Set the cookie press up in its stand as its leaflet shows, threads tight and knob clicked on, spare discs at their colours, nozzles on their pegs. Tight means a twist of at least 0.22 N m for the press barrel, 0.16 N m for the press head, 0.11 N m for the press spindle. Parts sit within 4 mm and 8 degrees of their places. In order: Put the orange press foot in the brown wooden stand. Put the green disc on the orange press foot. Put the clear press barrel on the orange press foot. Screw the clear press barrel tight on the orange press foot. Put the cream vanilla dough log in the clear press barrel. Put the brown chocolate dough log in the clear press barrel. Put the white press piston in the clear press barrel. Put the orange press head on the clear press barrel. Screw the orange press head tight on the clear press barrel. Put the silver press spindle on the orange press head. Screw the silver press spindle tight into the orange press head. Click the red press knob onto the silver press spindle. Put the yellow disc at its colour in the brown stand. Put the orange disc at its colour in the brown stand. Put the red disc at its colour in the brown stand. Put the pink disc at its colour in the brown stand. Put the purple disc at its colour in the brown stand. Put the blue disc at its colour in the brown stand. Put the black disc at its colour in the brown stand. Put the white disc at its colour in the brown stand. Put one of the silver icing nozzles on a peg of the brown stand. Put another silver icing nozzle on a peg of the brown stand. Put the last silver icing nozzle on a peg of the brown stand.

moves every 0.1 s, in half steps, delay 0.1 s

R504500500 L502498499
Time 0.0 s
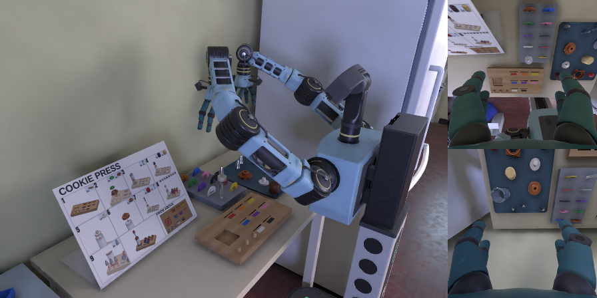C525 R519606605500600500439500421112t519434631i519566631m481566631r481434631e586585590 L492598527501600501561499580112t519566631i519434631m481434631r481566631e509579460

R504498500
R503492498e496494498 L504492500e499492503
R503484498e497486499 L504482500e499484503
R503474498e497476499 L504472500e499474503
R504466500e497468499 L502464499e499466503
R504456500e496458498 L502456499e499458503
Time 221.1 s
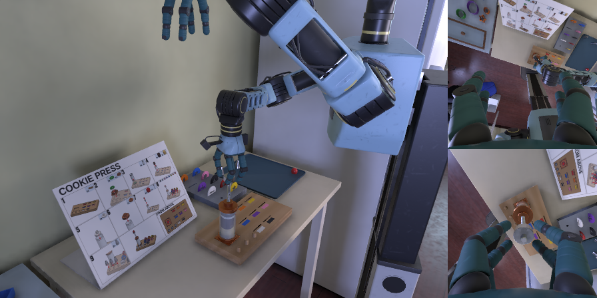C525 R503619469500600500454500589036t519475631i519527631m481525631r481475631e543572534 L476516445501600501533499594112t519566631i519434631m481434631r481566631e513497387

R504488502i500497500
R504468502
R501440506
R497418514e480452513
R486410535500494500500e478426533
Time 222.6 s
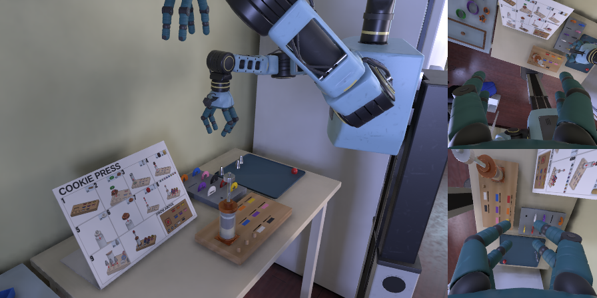C525 R495601515500600499410501544035t519475631i519526631m481525631r481475631e553555563 L476516445501600501533499594112t519566631i519434631m481434631r481566631e513497387

R526534621501428502500e567492555
R537534616503426501500
R546538615502424499500
R554542612502422499500
R559546609502422499500
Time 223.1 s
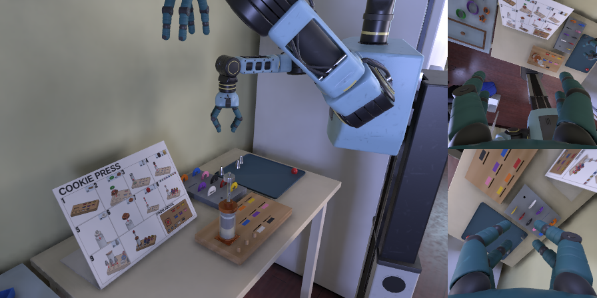C525 R502609542500600499401500490035t519475631i519526631m481525631r481475631e570554576 L476516445501600501533499594112t519566631i519434631m481434631r481566631e513497387

R566550605502422499500
R572552604500422500500
R577556596500422500500
R581558588500422500500
R585560579503422501500
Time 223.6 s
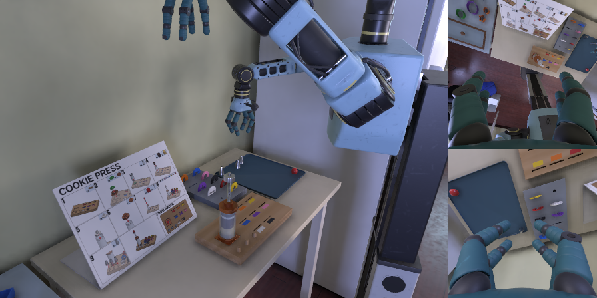C525 R517621565500600499424500436035t519475631i519526631m481525631r481475631e589553583 L476516445501600501533499594112t519566631i519434631m481434631r481566631e513497387

R589562574503424501500
R591564570502428499500
R595564565502430499500
R600564558500432500500
R606566552500436500500
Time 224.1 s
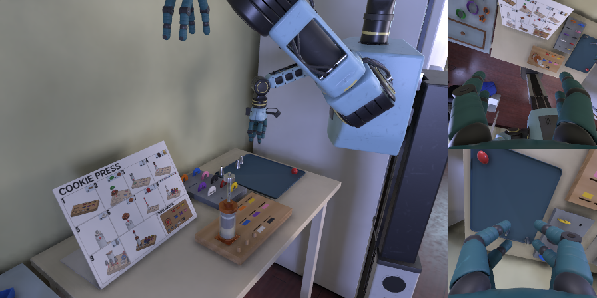C525 R537635582500600500470500405035t519475631i519526631m481525631r481475631e606550584 L476516446501600501533499594112t519566631i519434631m481434631r481566631e513497387

R608566544500440500500
R609566535503444501500
R608566529503448501500
R604568522500452500500
R595566516500462500500
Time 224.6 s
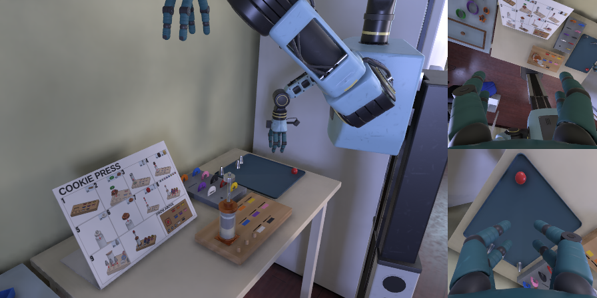C525 R561651591500600500514500401035t519475631i519526631m481525631r481475631e617545583 L476516446501600501533499594112t519566631i519434631m481434631r481566631e513497387

R582560510500476500500
R566552504502486499500
R552544500
R534532498
R520518497
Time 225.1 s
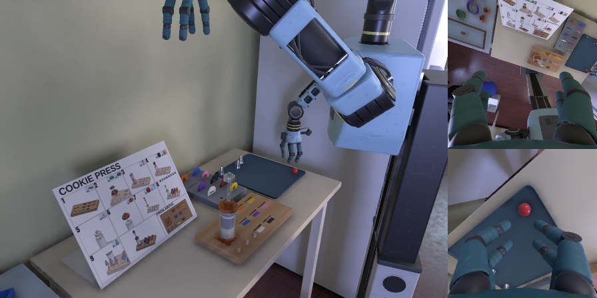C525 R576663594500600500529500404035t519475631i519526631m481525631r481475631e619546582 L476516446501600501533499594112t519566631i519434631m481434631r481566631e513497387

hold
hold
R501500497
hold
hold
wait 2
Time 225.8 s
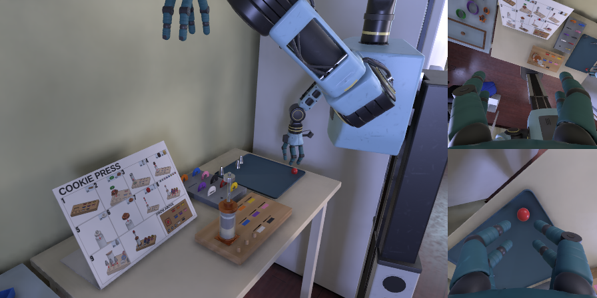C525 R578665594501600500529500404035t519475631i519526631m481525631r481475631e619547583 L476516446501600501533499594112t519566631i519434631m481434631r481566631e513497387

hold
R501498494
hold
hold
R501500497
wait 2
R501498497
hold
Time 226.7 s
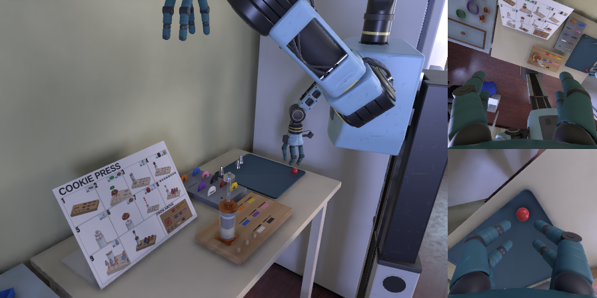C525 R577665593501600500529500404035t519475631i519526631m481525631r481475631e619547583 L476516446501600501533499594112t519566631i519434631m481434631r481566631e513497387

hold
R501516497t500498500i500501499m500502500r500498500
R501536497i500501499
R501548497i500501500
R501546497
R502540496
R502534496
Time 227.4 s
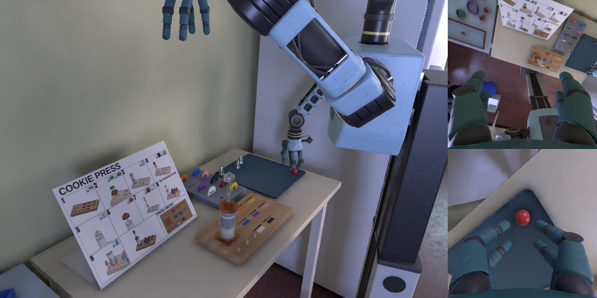C525 R577673593501600500529500404038t519473631i519527631m481527631r481473631e615552583 L476516446501600501533499594112t519566631i519434631m481434631r481566631e513497387

R502522496
hold
R501502497
R501500497
hold
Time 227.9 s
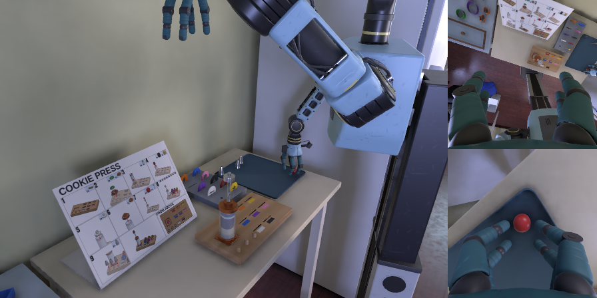C525 R578677593501600500529500404038t519473631i519527631m481527631r481473631e613555582 L476516446501600501533499594112t519566631i519434631m481434631r481566631e513497387

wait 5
Rt500510500i500495500m500496500r500510500
hold
Rt500504500i500495500m500496500r500505500
Rt500503500i500495500m500496500r500504500
Ri500495500m500496500
Rm500496500
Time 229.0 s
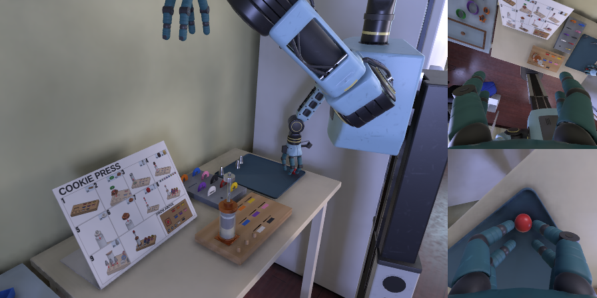C525 R578678593501600500529500404025t519480631i519521631m481522631r481481631e613556582 L476516446501600501533499594112t519566631i519434631m481434631r481566631e513497387

Rt500501500i500498499m500499500
Rt500504499i500493498m500496499r500505499
Rt500507498i500489496m500492497r500509497
hold
Rt500507498i500489497m500493498r500507498
Rm500497499r500503499
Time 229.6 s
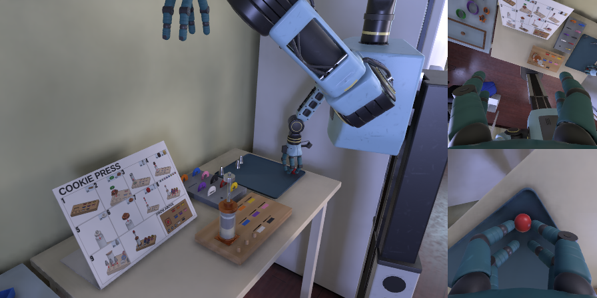C525 R578678593501600500529500404022t519482631i519520631m481514629r481489629e613556582 L476516446501600501533499594112t519566631i519434631m481434631r481566631e513497387

R499488498t500506498i500490497m500499500r500501500
R492468498i500491498m500502501r500499501
R476446496t500505499i500493498m500503501r500497501
R456430490t500504499r500497501
R432424479t500503499i500494498m500503501r500497501
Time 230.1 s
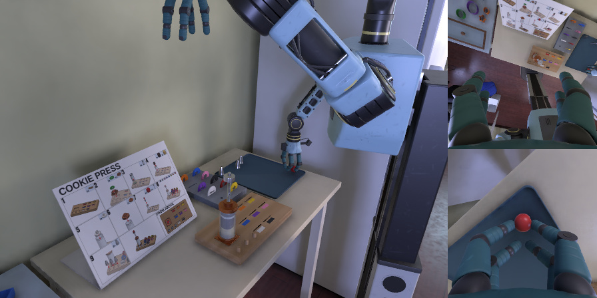C525 R576673593501600501529501404022t519482631i519520631m481513629r481491629e615553583 L476516446501600501533499594112t519566631i519434631m481434631r481566631e513497387

R416420468m500503501r500497501
R407420457
R406420448t500504499m500501500r500499500
R403424440t500505499i500492498m500499500r500502499
R401428432i500491498m500497500r500503499e458510505
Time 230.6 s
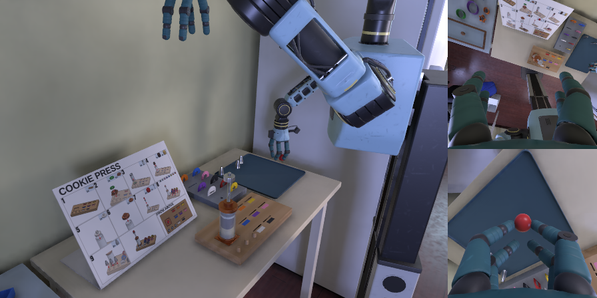C525 R558656586501600501529501404023t519481631i519520631m481516630r481487630e614549583 L476516446501600501533499594112t519566631i519434631m481434631r481566631e513497387

R401434425t500506498m500497499
R405436420
R414438415t500505499i500493498m500501500r500499500
R419436412t500503499i500494498m500502501r500498501
R422434410m500503501r500497501
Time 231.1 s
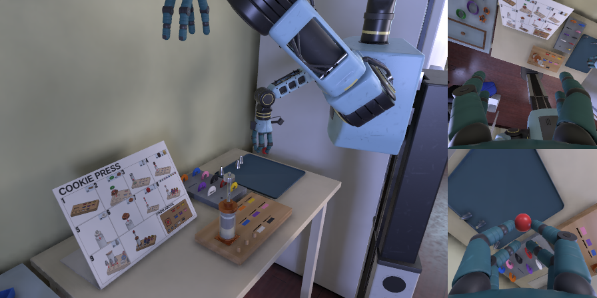C525 R537642570501600501529501404022t519482631i519520632m481513629r481490629e604552584 L476516446501600501533499594112t519566631i519434631m481434631r481566631e513497387

R421434412i500495498m500503501
R424438409t500503499
R426444400i500494498m500501500e407514480
R432446392t500504499i500493498m500499500r500501500
R441446391t500505499i500492498m500497499r500502499
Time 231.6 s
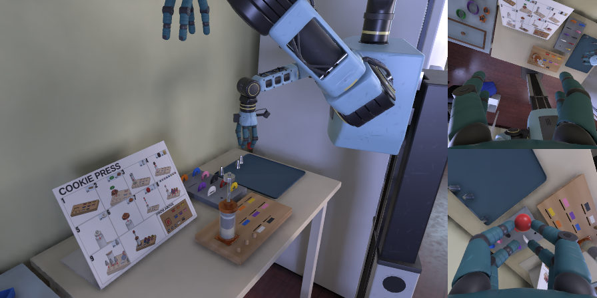C525 R520628550501600501529501404023t519482631i519520631m481517630r481487630e587557581 L476516445500600501533499594112t519566631i519434631m481434631r481566631e513497387

R447446389i500491498r500503499
R449448388
R449450385i500492498r500501500
R453454380i500494498m500501500r500499500
R460458379t500504499m500502501r500497501
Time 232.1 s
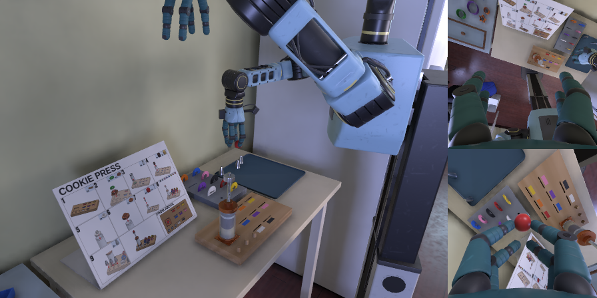C525 R507616526501600501529501404022t519482631i519520631m481514629r481489629e567559573 L476516445500600501533499594112t519566631i519434631m481434631r481566631e513497387

R468464378t500503499i500496499m500503501e419494431
R475466377m500503501r500497501
R481468372
R488472368
R495480368i500494498r500501500
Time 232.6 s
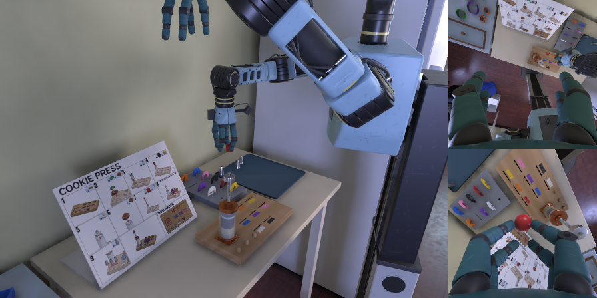C525 R500608499501600501529501404023t519482631i519520632m481517630r481486630e548558556 L476516445501600501533499594112t519566631i519434631m481434631r481566631e513497387

R502488379m500499500
R507494394t500504499i500493498
R511502415
R515512437
R513514461
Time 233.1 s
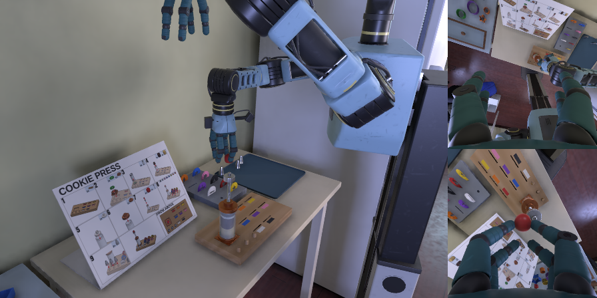C525 R499606473501600501529501404022t519482631i519520631m481516630r481487630e538558537 L476516445501600501533499594112t519566631i519434631m481434631r481566631e513497387

R509510480
R506504494t500503499i500495499r500499500
Rm500501500
R504500502498500501500
hold
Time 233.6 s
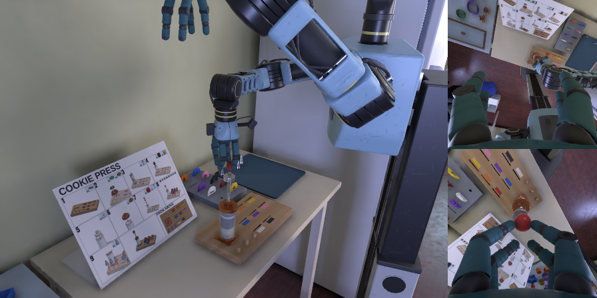C525 R501608468501600501529501404023t519482631i519520632m481516630r481487630e538559534 L476516445501600501533499594112t519566631i519434631m481434631r481566631e513497387

Ri500494498
Ri500493498m500499500r500501500
Rt500504499
hold
R503500505
hold
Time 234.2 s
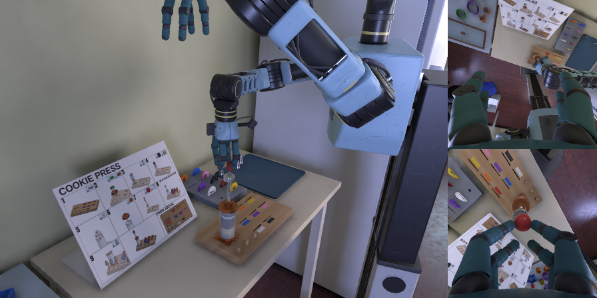C525 R501608468500600500529500404022t519482631i519520631m481516630r481487630e538559534 L476516445501600501533499594112t519566631i519434631m481434631r481566631e513497387

Ri500494498
Rt500503499r500499500
Rm500501500
Ri500495499
Ri500494499
